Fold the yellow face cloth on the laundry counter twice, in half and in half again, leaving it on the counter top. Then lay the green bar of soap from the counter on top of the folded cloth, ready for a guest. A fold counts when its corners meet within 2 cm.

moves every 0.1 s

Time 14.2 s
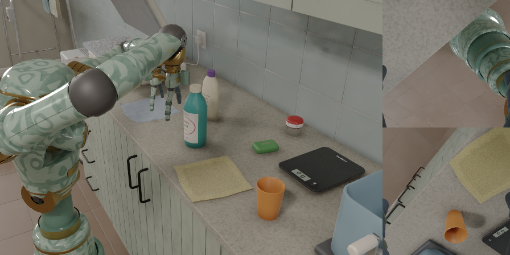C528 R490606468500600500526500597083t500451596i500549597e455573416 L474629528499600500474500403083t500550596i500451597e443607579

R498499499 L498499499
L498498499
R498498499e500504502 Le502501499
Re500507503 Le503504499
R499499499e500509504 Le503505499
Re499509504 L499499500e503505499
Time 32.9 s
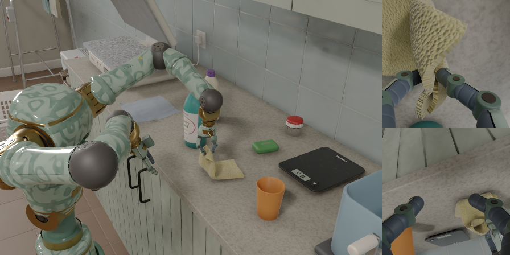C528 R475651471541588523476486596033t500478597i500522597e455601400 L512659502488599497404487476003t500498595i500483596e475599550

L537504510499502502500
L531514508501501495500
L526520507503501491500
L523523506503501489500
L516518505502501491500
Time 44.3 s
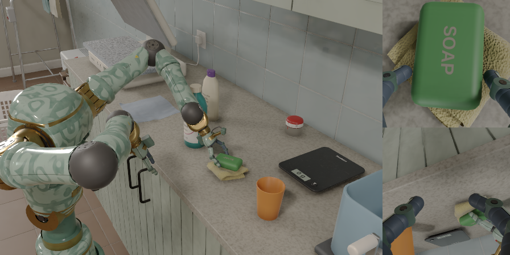C528 R475651471541588523476486596033t500478597i500522597e455601400 L524668508554582480456507410055t500535596i500469597e468599559

Lt500506500i500491500
Lt500502500i500494500
Li500499500
hold
L498496500
L496484500
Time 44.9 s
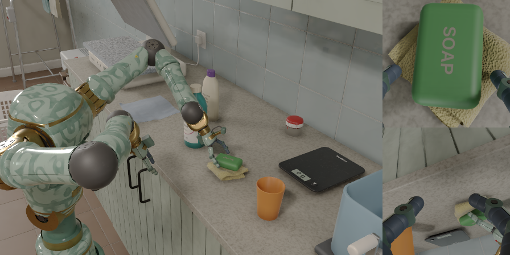C528 R475651471541588523476486596033t500478597i500522597e455601400 L524667508554582480456507410066t500539596i500462597e468599559

L494470501
L493462502
L493461502
L493462501
L493465501
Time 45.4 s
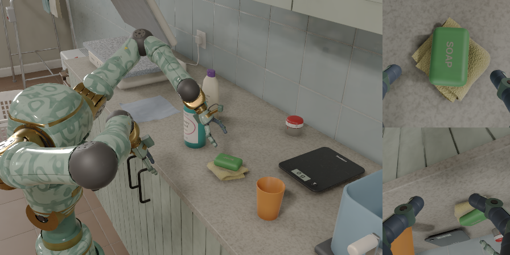C528 R475651471541588523476486596033t500478597i500522597e455601400 L521648509554581480456507410066t500539596i500462597e459592562

L495477500
hold
hold
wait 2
L498499500
hold
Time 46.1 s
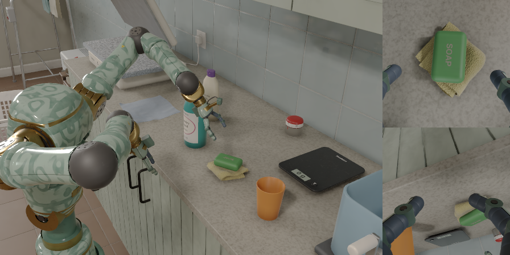C528 R475651471541588523476486596033t500478597i500522597e455601400 L521645509554582480456507410066t500539596i500462597e457590563

hold
hold
hold
hold
hold
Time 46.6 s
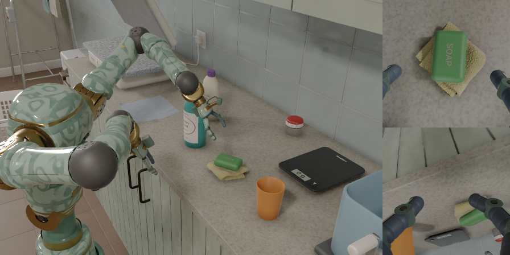C528 R475651471541588523476486596033t500478597i500522597e455601400 L521645509554582480456507410066t500539596i500462597e457590563

hold
hold
hold
hold
hold
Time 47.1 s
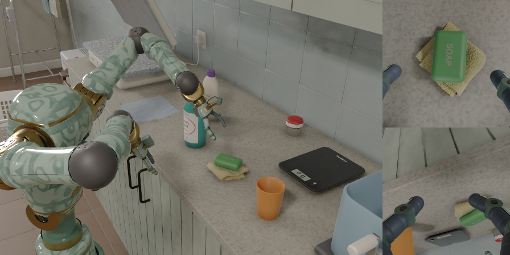C528 R475651471541588523476486596033t500478597i500522597e455601400 L521645509554582480456507410066t500539596i500462597e457590563

done
